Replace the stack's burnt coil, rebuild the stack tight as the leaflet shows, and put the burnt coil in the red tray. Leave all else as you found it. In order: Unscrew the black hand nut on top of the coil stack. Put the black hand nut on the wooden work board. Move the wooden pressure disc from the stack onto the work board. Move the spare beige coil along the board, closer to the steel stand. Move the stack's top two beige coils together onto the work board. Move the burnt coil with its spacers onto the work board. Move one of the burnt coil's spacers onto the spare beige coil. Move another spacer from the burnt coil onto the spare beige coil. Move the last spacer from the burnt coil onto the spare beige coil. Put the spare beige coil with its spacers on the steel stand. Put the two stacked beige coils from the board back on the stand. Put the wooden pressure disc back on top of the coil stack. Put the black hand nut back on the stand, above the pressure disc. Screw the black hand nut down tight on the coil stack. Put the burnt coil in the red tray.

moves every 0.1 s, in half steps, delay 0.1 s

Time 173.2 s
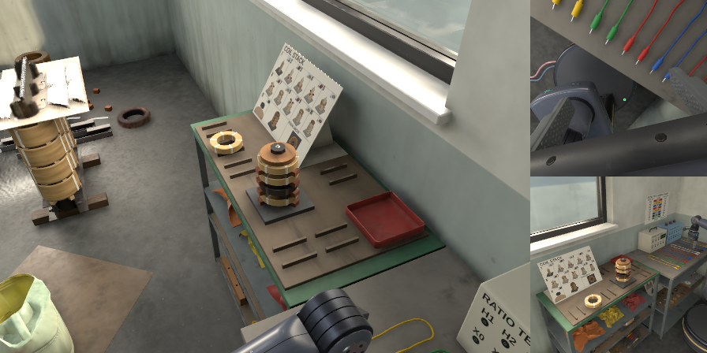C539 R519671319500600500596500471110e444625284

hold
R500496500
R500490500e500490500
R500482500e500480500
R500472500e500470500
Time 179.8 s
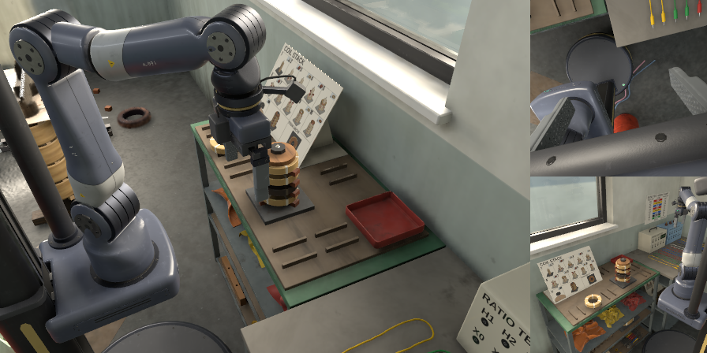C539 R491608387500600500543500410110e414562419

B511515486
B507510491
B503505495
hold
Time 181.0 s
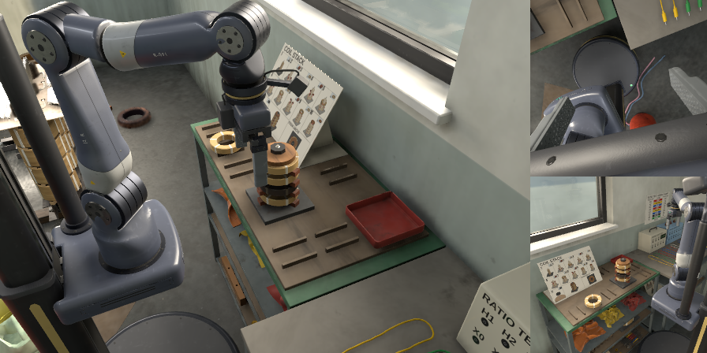C539 R493612401500600500528500404110e414562428

R516532611502534499460
R518534612502534499460
R518534609503534500460
R518536609503536500462
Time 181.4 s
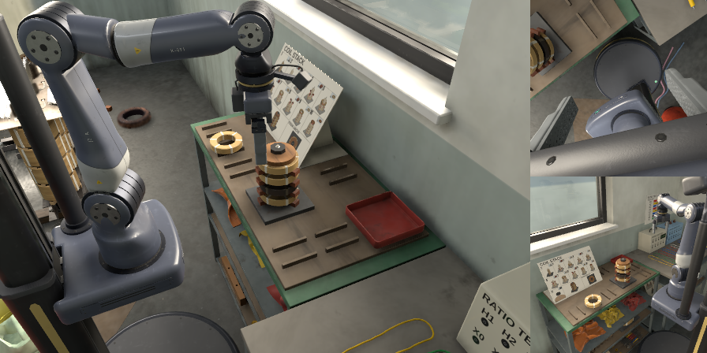C539 R496619425500600499503499400098e412562428

R516536611502536499500
R516536613502534499500
R518536612503534500500
R518536609501534502500
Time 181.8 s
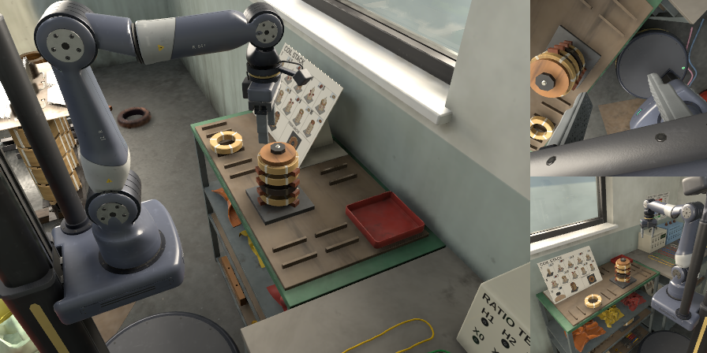C539 R500627449500600499477499403062e418563430

R519540611502536499500
R517546608502536499500
R516552601502534499500
R515564592503534500500
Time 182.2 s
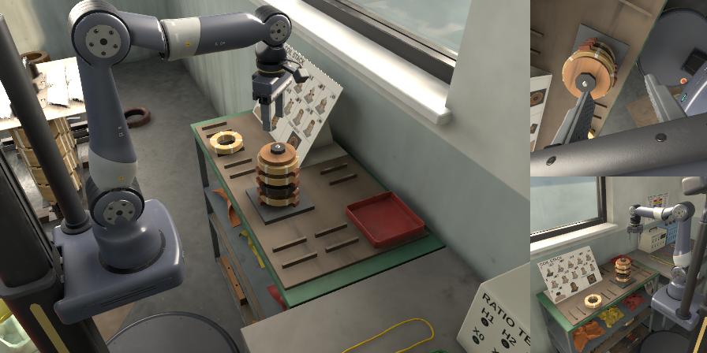C539 R503635473500600499452499412060e429564437

R514568578503532500500
R509560551502524499500
R505546526502516499500
R500522507502508499500
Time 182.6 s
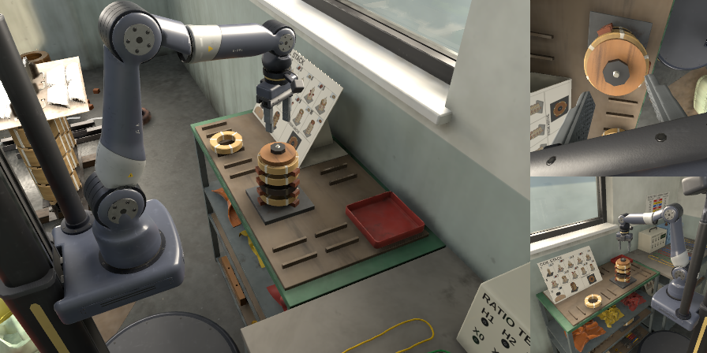C539 R506649490500600499434499425060e438568445

hold
hold
hold
hold
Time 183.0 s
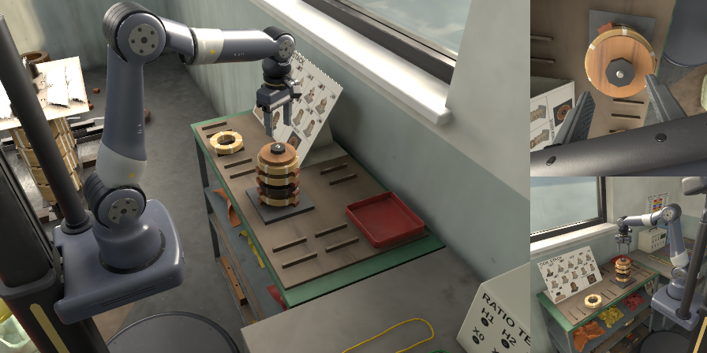C539 R506652491500600500431500428060e439568446

hold
R500498497
R499498496
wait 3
R499524498500502500492
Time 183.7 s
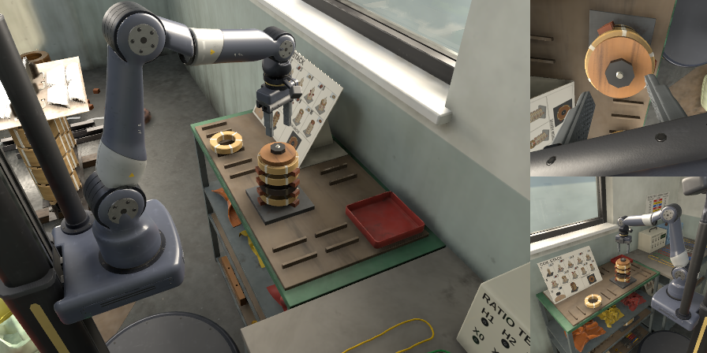C539 R506652491500600500431500428060e439568446

R497550500
R494570499
R494574499500502500500
R497554500
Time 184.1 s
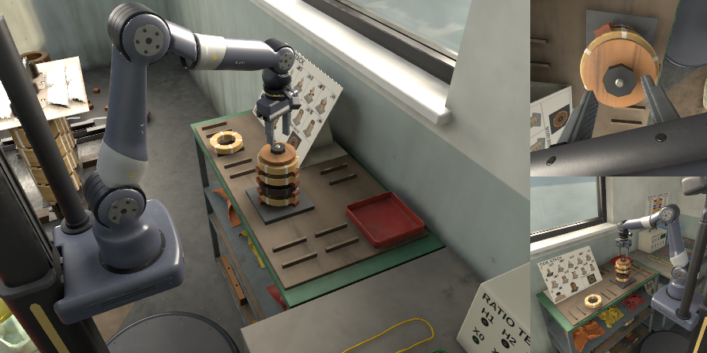C539 R506662491500600500430500428052e442569448

R499530498
R500510497
R500502497
hold
